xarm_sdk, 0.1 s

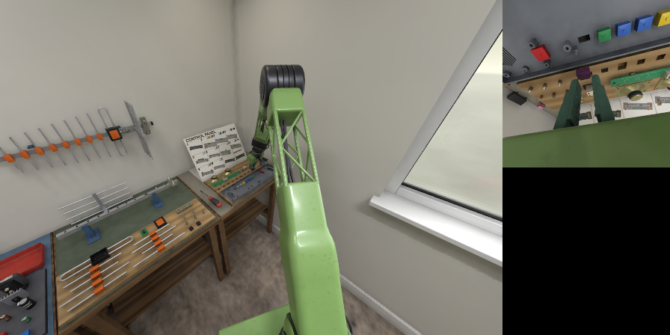R 939 -98 45, 27 15 -95, -49 87 0, 20. Base. Camera 25 170 701, 79 -23 -56, -28 -96 0
arm.set_servo_cartesian([939.3, -98.5, 45.5, -179.9, 18.3, -150.5])
arm.set_gripper_position(165)
base.move(0.0, 0.0, 0.0)

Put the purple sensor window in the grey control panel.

arm.set_servo_cartesian([916.7, -90.7, 45.5, -180.0, 17.5, -150.6])
arm.set_gripper_position(129)
base.move(0.1, 0.0, 0.0)
